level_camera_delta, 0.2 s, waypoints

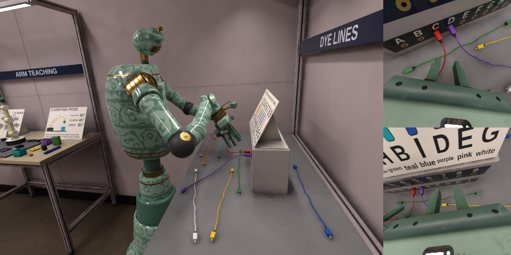R 191 319 881, 61 78 -10, -17 1 -98, 30. L 201 440 1092, 38 79 -48, -79 1 -61, 30. Base. Camera 528, -2 28 96, 100 8 0

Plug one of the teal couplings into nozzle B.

R500500500 L488503509500520500500 B500500500
